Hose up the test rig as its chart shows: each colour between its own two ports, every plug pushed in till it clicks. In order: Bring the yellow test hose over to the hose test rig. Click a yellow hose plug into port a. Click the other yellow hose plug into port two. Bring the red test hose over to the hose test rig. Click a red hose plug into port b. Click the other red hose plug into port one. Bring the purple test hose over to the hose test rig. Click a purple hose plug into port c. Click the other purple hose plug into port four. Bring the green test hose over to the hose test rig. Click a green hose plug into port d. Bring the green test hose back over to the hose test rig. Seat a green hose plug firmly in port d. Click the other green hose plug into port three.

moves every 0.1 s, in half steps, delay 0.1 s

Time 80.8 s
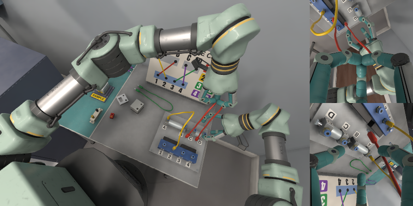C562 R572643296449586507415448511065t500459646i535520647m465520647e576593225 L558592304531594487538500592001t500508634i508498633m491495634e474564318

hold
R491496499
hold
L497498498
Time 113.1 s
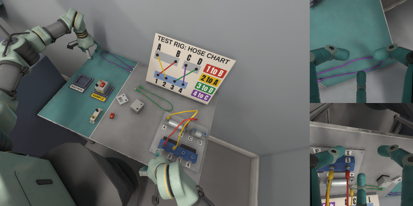C562 R510654259489597521427478565065t500460646i535520647m464521647e560606194 L413664421502600509406499534044t500530632i526485633m474485632e377602355

B474557455
B476553459
B478546464
B482537471
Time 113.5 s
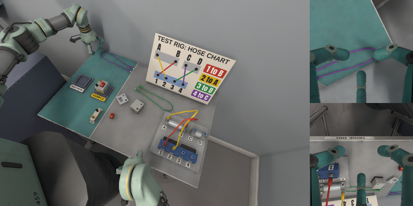C562 R490654259492597522436478574065t500460646i535520647m464521647e532606187 L415664433503600508411499546044t500530632i526485633m474485632e372602371

B487526480
B493514490
hold
hold
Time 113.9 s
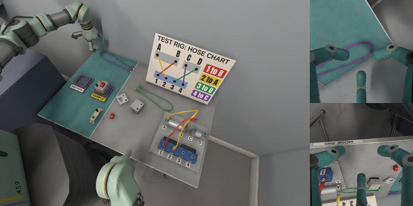C562 R480654260494597522441479578065t500460646i535520647m464521647e517606184 L416664438504600508414499551044t500530632i526485633m474485632e369602379

hold
hold
hold
hold
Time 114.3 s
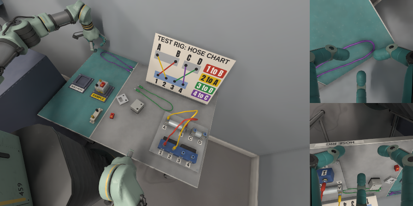C562 R481654259493597522441478578065t500460646i535520647m464521647e517606185 L418664437503600508414499551044t500530632i526485633m474485632e369602379

hold
hold
L500498496t500498500i499501500
R499498497 L498508499500498500500t500494500i496503500m504502500
